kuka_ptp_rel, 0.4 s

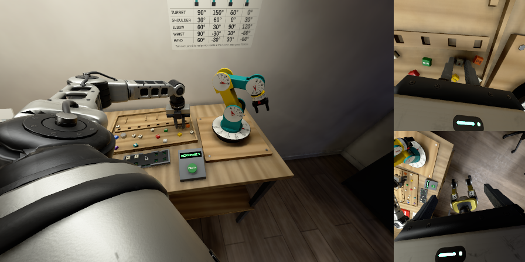R joints 156 -5 -140 47 -12 111 -146, 402 -41 536, 0 0 -100, 0 -100 0, 110. L joints 56 75 -71 82 84 -75 53, 410 495 28, 0 0 -100, 73 -68 0, 25. Torso joints 465. Base. Head 45 43. Camera 99 59 484, 52 52 -68, 71 -71 0

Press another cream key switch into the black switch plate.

R: PTP_REL {A1 0.06, A2 0.04, A3 0.00, A4 0.10, A5 0.01, A6 -0.04, A7 0.01}
L: PTP_REL {A1 0.74, A2 0.67, A3 0.59, A4 1.00, A5 0.15, A6 -1.39, A7 0.27}
L: GRIP(8.5)
